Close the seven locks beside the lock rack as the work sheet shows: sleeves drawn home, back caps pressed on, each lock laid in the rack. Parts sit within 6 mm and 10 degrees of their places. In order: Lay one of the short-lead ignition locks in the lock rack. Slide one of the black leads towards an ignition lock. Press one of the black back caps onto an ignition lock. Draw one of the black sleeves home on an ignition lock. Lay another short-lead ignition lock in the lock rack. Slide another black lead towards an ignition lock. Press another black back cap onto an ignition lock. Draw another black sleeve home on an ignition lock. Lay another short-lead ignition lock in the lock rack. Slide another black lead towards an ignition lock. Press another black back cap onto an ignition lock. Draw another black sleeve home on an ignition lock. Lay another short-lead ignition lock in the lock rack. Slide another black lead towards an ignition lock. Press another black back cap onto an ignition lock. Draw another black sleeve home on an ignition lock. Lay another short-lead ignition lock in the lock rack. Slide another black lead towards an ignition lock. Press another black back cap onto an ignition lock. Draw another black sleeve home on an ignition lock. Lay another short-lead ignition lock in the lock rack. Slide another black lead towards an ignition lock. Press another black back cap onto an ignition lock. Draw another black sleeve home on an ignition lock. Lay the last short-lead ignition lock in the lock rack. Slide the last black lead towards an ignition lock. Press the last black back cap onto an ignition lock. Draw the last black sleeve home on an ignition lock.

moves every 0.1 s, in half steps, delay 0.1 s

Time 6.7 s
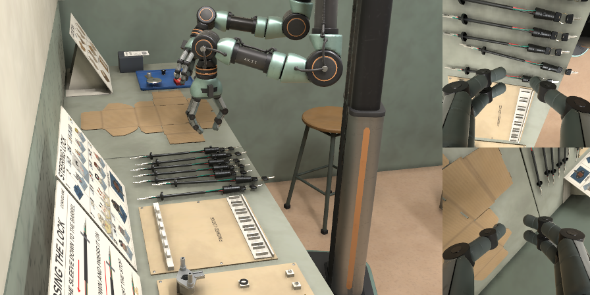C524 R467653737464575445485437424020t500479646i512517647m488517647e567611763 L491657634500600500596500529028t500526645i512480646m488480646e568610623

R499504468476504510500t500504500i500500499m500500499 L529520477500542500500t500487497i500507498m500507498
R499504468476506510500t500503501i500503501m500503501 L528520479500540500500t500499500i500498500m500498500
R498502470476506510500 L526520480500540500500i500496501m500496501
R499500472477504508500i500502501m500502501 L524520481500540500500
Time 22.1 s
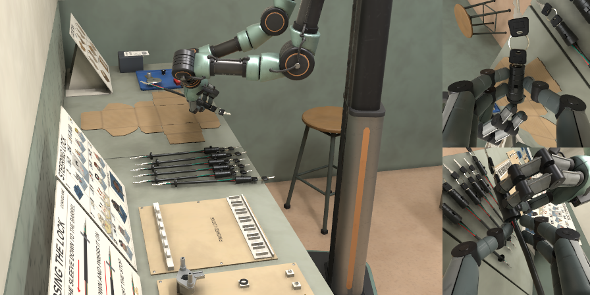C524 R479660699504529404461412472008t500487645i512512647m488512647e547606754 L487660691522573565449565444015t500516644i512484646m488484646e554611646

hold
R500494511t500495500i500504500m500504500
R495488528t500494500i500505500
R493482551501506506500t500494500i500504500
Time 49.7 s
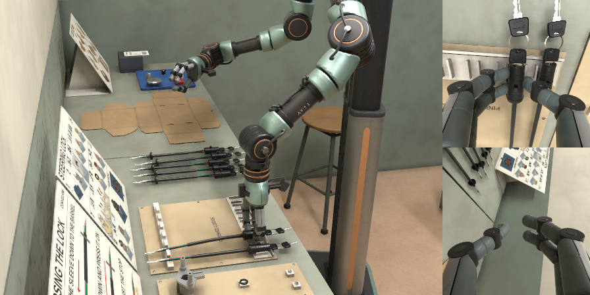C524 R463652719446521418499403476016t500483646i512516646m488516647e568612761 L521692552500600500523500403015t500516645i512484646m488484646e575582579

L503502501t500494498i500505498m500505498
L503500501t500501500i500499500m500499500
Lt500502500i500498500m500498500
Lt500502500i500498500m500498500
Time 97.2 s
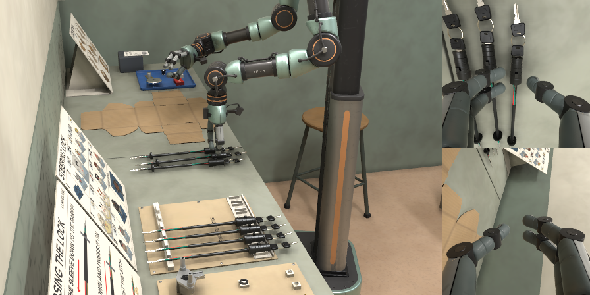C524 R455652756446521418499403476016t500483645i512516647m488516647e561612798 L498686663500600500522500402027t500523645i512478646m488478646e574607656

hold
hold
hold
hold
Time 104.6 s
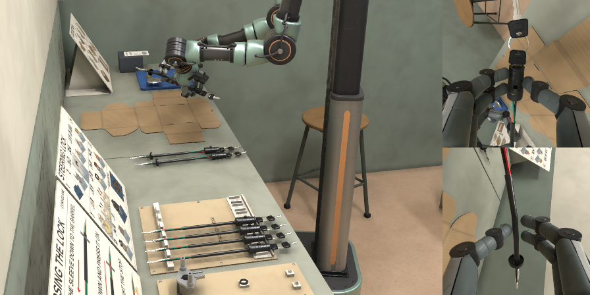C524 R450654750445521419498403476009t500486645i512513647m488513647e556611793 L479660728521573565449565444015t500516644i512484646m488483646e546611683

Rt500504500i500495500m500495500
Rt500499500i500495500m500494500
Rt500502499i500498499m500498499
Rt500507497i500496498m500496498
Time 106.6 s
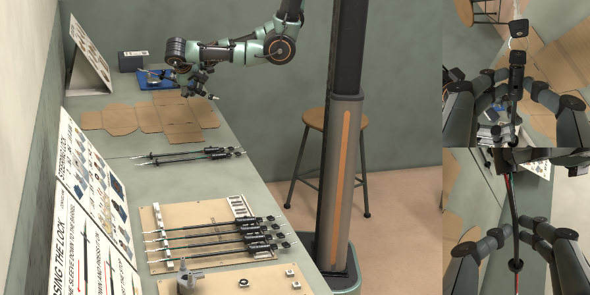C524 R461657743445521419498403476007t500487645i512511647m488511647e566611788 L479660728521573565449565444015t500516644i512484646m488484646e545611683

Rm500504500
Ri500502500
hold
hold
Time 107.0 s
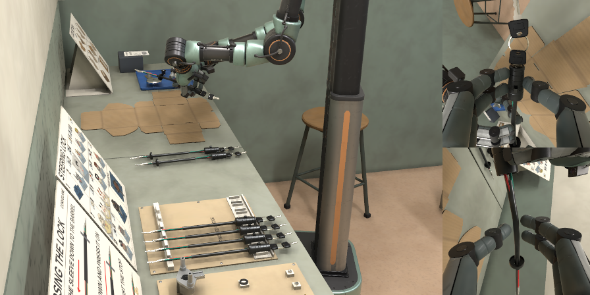C524 R461657743445521419498403476012t500485645i512514647m488515647e566611788 L479660728521573565449565444015t500516644i512484646m488484646e545611683

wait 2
R513494516
R518490532m500499500
R495488550499500498500
R462488558497498497500
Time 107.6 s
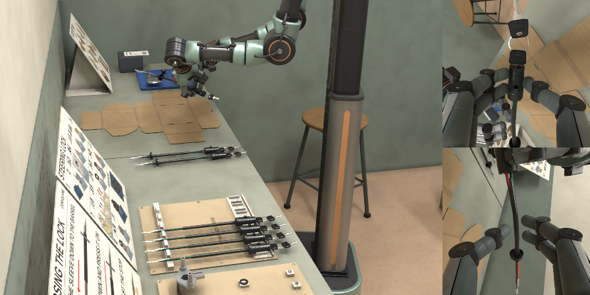C524 R463656747445521419498403476013t500485645i512514647m488515647e568612790 L479660728521573565449565444015t500516644i512484646m488484646e545611683

R434488559496498495500
R426492551495498493500m500499500
R431494532t500503499i500497499m500497499
R441496514t500502500i500498500m500498500
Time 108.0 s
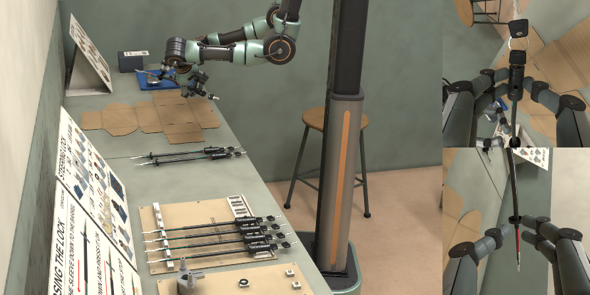C524 R450654758447520418494402480012t500485645i512514647m488514647e556611799 L478660729521573565449565444015t500516644i512484646m488484646e545611683

R456500493t500503499i500497499m500497499
R472502479t500506498i500495498m500495498
R492504475t500501500i500499500m500499500
R510504478502500499500t500503499i500498499m500497499
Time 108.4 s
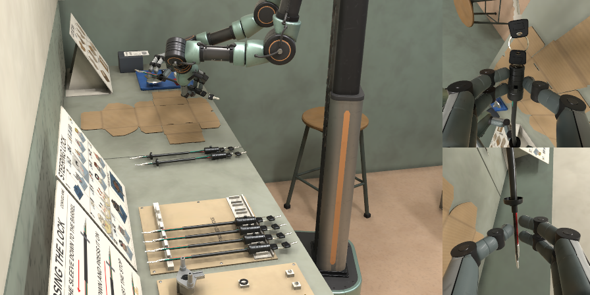C524 R441655757447520418494402480003t500490644i512510645m488510645e544608799 L479660728521573565449565444015t500516644i512484646m488484646e546611683

R533504475500496496500t500497501i500502501m500503501
R549502468500488489500t500497501i500502501
R555504466498480481500
R548504469499474477500t500499501
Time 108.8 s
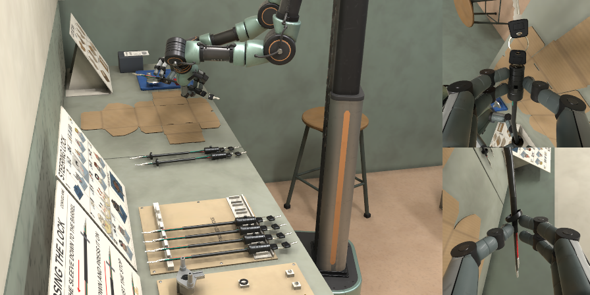C524 R448656751453523415490403479007t500488645i512512646m488511646e548609797 L479660728521573565449565444015t500516644i512484646m488484646e546611683

R542506471497472473500
R540506472497470473500
R542506471497470473500
R542504471497470473500
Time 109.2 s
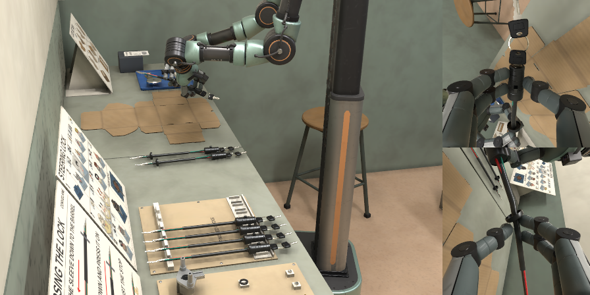C524 R457658745475528407477405478008t500487645i512512646m488512646e545609795 L479660728521573565449565444015t500516644i512484646m488484646e545611683

R543504473500472474500
R541504474500472474500
R534504477498478479500
R523502483498484486500
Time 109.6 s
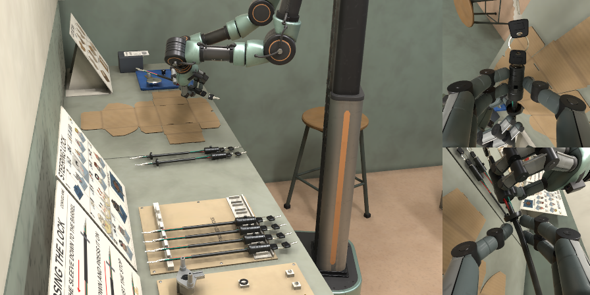C524 R466659739499529404464411473008t500487645i512512646m488512646e539606794 L479660728521573565449565444015t500516644i512484646m488484646e545611683

R518502490
R516500491
R518502490500498500500
R516500491
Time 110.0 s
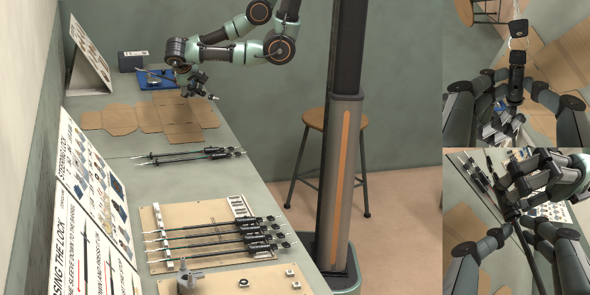C524 R469660737505529404462412472008t500487645i512512646m488512646e537606792 L479660728521573565449565444015t500516644i512484646m488484646e546611683

R514500492
R512502493
hold
R509500496
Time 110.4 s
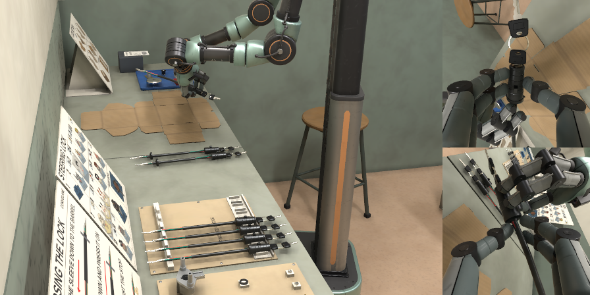C524 R471660736505529404462412471007t500488645i512513647m488512646e538606792 L479660728522573565450565444015t500516644i512484646m488484646e546611683

Rt500498501i500499500
hold
R507498497t500494501i500503500m500504500
R500494511t500493501i500504500
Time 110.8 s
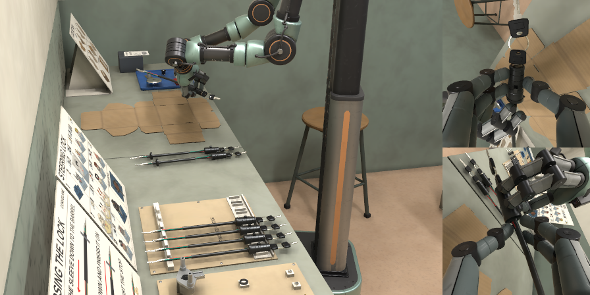C524 R471660736505529404462412471008t500488645i512513647m488512646e539606792 L479660728522573565450565444015t500516644i512484646m488484646e546611683

R493488529500502500500t500492501i500504500
R492482551501508506500i500502500
R494478563501512513500t500499500 L504498498
R492482553502518519500t500502500 L505500487498498501500
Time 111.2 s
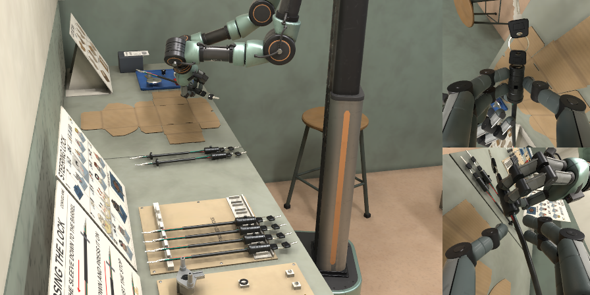C524 R469658743502530404463411472020t500480646i512516647m488517647e540607794 L478660728522573565449565444015t500516645i512484646m488484646e545611683

R484484533502522525500m500499500 L510504467496494500500
R480488519501524528500 L515512433488488498500
R477488517503526527500 L518518405484484498500
R477490517503526527500 L521520391482482499500
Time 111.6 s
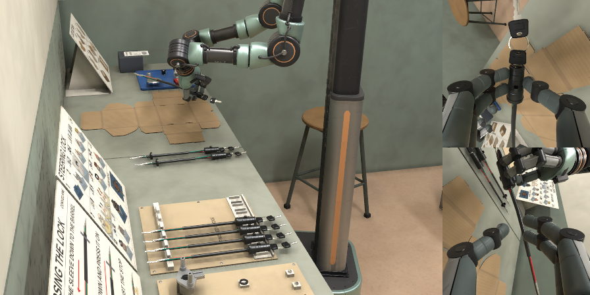C524 R465655750483529406475406475017t500482646i512516647m488516647e549610799 L480662719518576562453562437015t500516645i512484646m488484646e548611679

R477490517503526527500 L523520390484480498500
R477492518503524527500 L523518390482480499500
R477490518503524527500 L523518392482482499500
R478492516502524525500 L523516392482482499500
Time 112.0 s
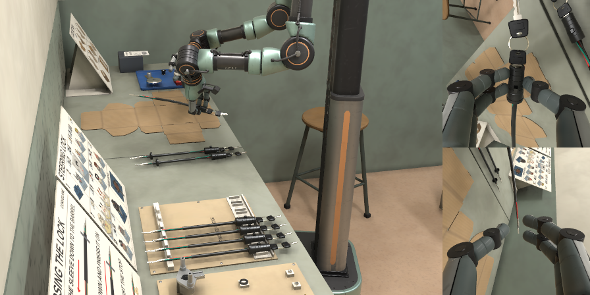C524 R459654754461527412489404476017t500482646i512516647m488516647e556611799 L484667697511583554463554424015t500516645i512484646m488484646e556610661

R482492514501520522500 L526516393483482496500
R487494510500514515500 L526514393484482498500
R492496508501508508500 L527514391482482499500
R497498503500504504500 L528514392482482499500
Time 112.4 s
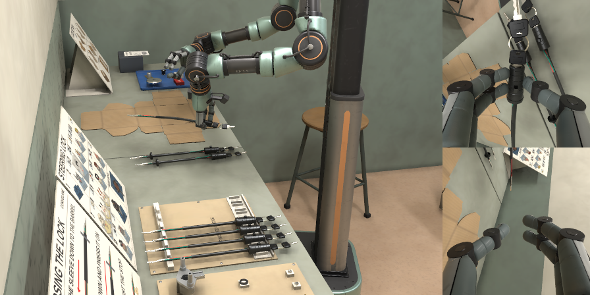C524 R455652756448521417499403476017t500482646i512516647m488516647e560612799 L489670674506589545474545415015t500516645i512484646m488484646e562604643

R501498502501502502500 L529512394482482499500
L529512394484482498500
L529510394484484498500
L530510392482484499500
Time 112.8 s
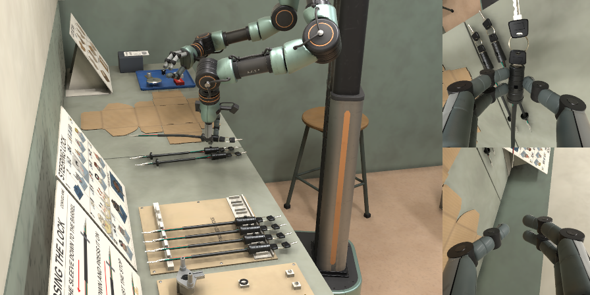C524 R455652756446521418499403475017t500482646i512516647m488516647e561612798 L494673652503594535486535407015t500516645i512484646m488484646e567593628

L531508393482484499500
L531506395484484498500
L533506394484482498500
L533506394482482499500
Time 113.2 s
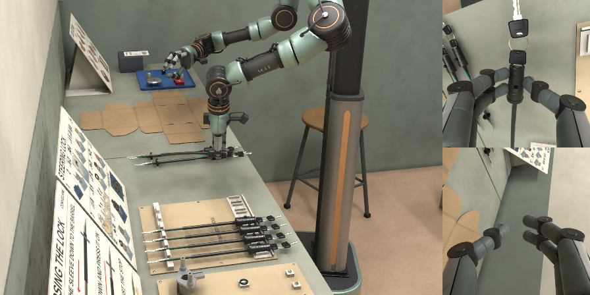C524 R455652756446521418499403475017t500482646i512516647m488516647e561612798 L500675629500597524497524403015t500516645i512484646m488484646e569581616

L535506394482482499500
L534504396484484498500
L538504395484484498500
L536508396484484498500
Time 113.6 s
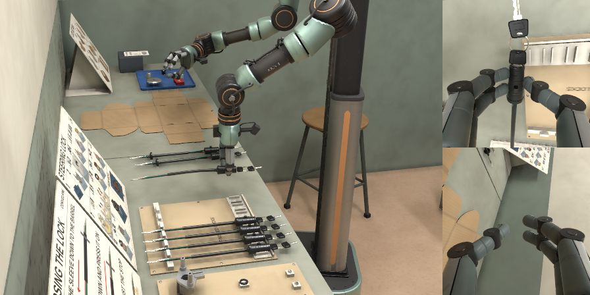C524 R455652756446521418499403475017t500482646i512516647m488516647e560612798 L506677607499599513510513401015t500516645i512484646m488484646e569571609

L536512400484484498500
L533518410484486498500
L529524426487488499500
L518528455
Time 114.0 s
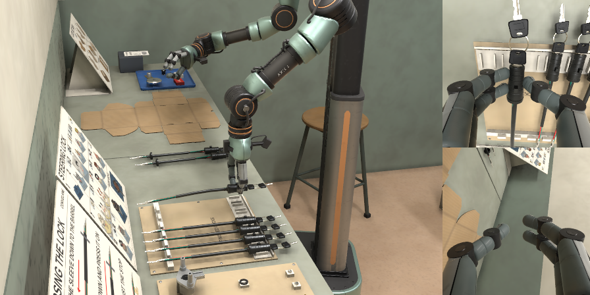C524 R455652756446521418499403475017t500482646i512516647m488516647e560612798 L513681587500600502520502402015t500516645i512484646m488484646e569569608

L509526481
L502514499498500501500
hold
Li500518492m500518492
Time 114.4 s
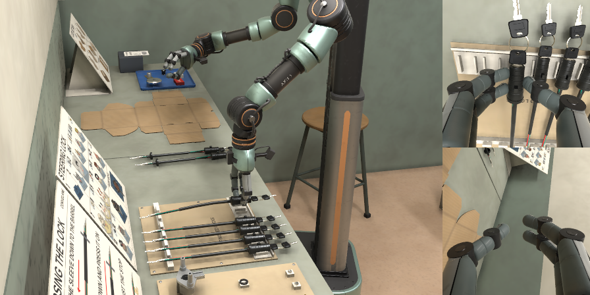C524 R455652756446521418499403475017t500482646i512516647m488516647e560612798 L514685583500600500522500403015t500516645i512484646m488484646e568575611

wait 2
R503498501
hold
L502496504
hold
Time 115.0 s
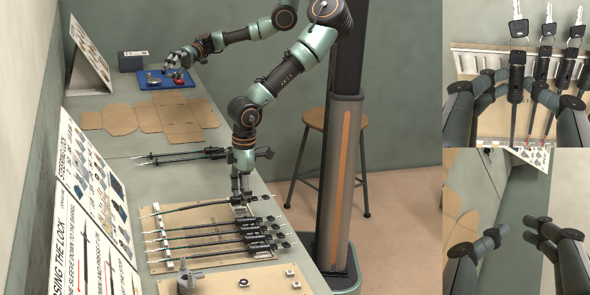C524 R455652756446521418499403475017t500482646i512516647m488516647e561612798 L514685583500600500522500403015t500516645i512484646m488484646e568575611

hold
hold
L503502501
L503510501
L503520501500498500500
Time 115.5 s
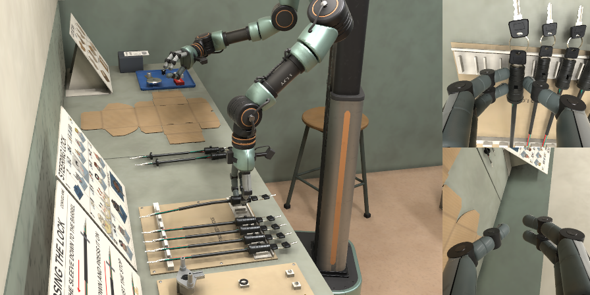C524 R455652756446521418499403475017t500482646i512516647m488516647e561612798 L514685583500600500522500403015t500516645i512484646m488484646e568575611

L501526502
L503528501
L505522502
L505514502
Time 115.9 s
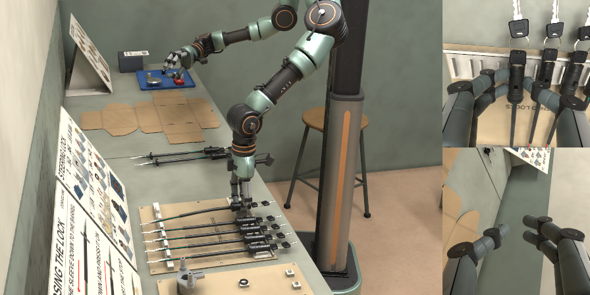C524 R455652756446521418499403475017t500482646i512516647m488516647e561612798 L514691583500600500523500403015t500516645i512484646m488484646e566581615

L503508503t500484494i500514495m500514495
Lt500495498i500505498m500505498
L503500501t500501500i500499500m500499500
L503498501t500502500i500498500m500498500
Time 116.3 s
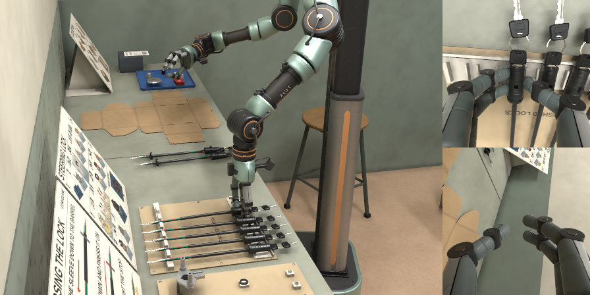C524 R455652756446521418499403475017t500482646i512516647m488516647e561612798 L515693583500600500523500403016t500517645i512484646m488484646e565583617

Li500498500m500498500
hold
hold
Lt500501500i500499500m500499500
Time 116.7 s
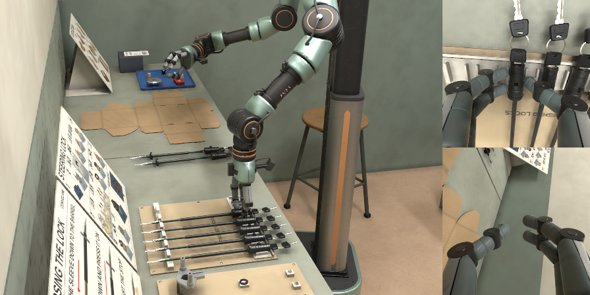C524 R455652756446521418499403475017t500482646i512516647m488516647e561612798 L515694583500600500523500403020t500519645i512482646m488481646e565583617

Lt500502500i500498500
Lm500499500
hold
L503494501
L503482501
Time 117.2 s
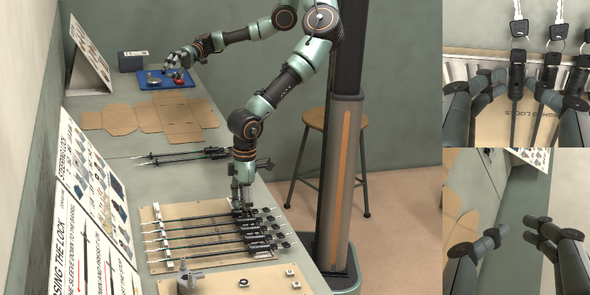C524 R455652756446521418499403475017t500482646i512516647m488516647e561612798 L515693583500600500523500403024t500521645i512480646m488480646e565583617

L500468504
L496450526
L493440551t500502501i500499501m500498501
L489454581
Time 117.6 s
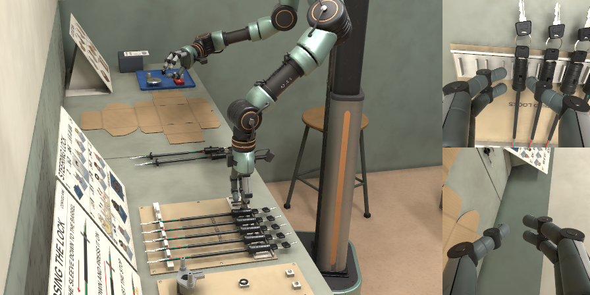C524 R455652756446521418499403475017t500482646i512516647m488516647e561612798 L514686586500600500523500403024t500521645i512480646m488480646e568577613

L487478601t500501500
L484494609502498499500
L483498612
L481498608500498500500
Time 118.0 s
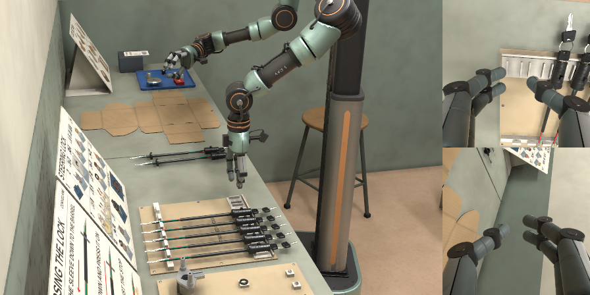C524 R455652756446521418499403475017t500482646i512516647m488516647e560612798 L511682606500600500524500403027t500522645i512479647m488479647e572573611

L483498607
L483498607
L482498610501498502500
L484498609
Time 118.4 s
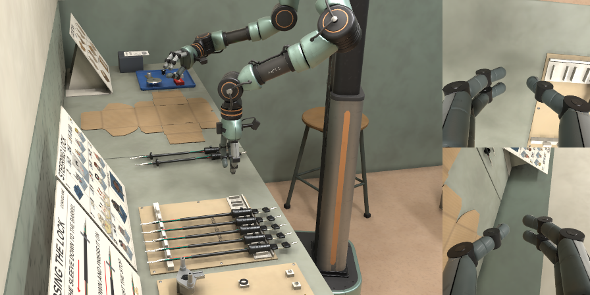C524 R455652756446521418499403475017t500482646i512516647m488516647e560612798 L507682627500600499524499403027t500522645i512479647m488479647e576583620

L484498609
L484498609
L484498609500498500500
L483500607
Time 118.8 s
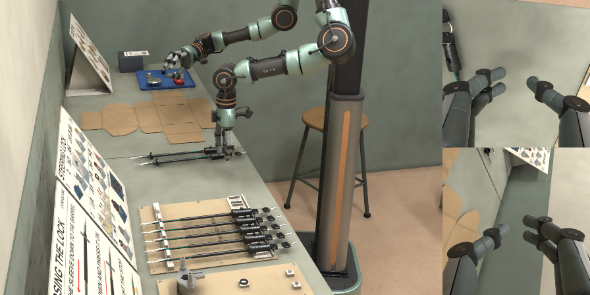C524 R455652756446521418499403475017t500482646i512516647m488516647e560612798 L503682649499600500525500403027t500522645i512479647m488479647e579597636

L482502606
L485506598
L490510583
L494514553
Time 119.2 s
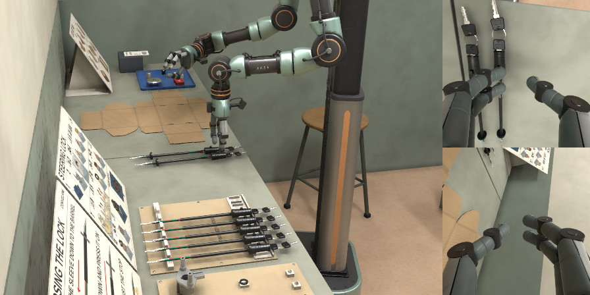C524 R455652757446521418499403476017t500482646i512516647m488516647e560612798 L500683670500600500526500403027t500522645i512479647m488479647e578607660

L497516528
L499512509500498500500
hold
hold
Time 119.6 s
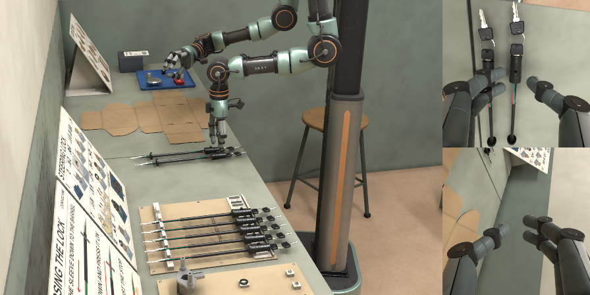C524 R455652757446521418499403476017t500482646i512516647m488516647e561612798 L499686675500600499527500404027t500522645i512479647m488479647e576609669

hold
hold
hold
L502500499
L503500497
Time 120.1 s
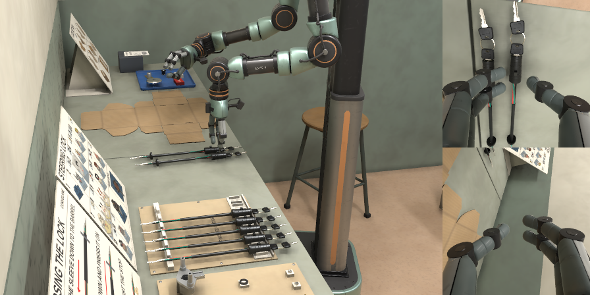C524 R455652757446521418499403476017t500482646i512516647m488516647e561612798 L499686675500600500527500404027t500522645i512479647m488479647e576609669

hold
hold
hold
L503506501
L503516501
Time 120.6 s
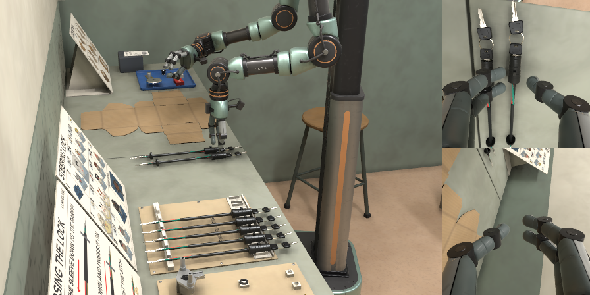C524 R455652756446521418499403476017t500482646i512516647m488516647e561612798 L499686675500600500527500404027t500522645i512479647m488479647e576609668

L501528502
L501534502
L503534501
L503530501
